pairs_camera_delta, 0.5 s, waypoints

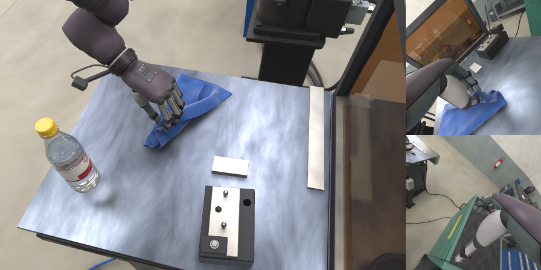R -173 556 -159, 2 56 83, 97 18 -15, 114, tips 15 -24 137, 21 109 141, 4 109 141, -13 110 136, -28 111 118. L -88 -26 718, 22 63 74, -85 -26 47, 1, tips 14 -30 140, 21 -46 142, 4 -45 141, -13 -42 136, -27 -45 121. Camera 639, -2 -56 -83

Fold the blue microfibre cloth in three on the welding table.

R: position x=+0 y=+0 z=+0 | L: position x=+21 y=-32 z=+27 rotation rx=-2.9 ry=+12.1 rz=+11.0 grip=-1 thumb thumb_x=+2 thumb_y=-19 thumb_z=-6 index index_x=-2 index_y=+11 index_z=-5 middle middle_x=+1 middle_y=+6 middle_z=-3 ring ring_x=+0 ring_y=+0 ring_z=+0
